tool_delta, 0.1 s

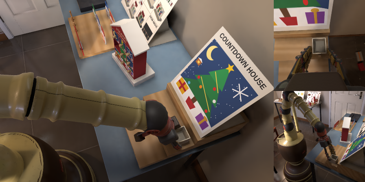R 134 745 250, 35 93 12, 34 0 -94, 59. Base. Camera 1639, 0 86 51, 100 0 0

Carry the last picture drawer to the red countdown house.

R500500500500500500482
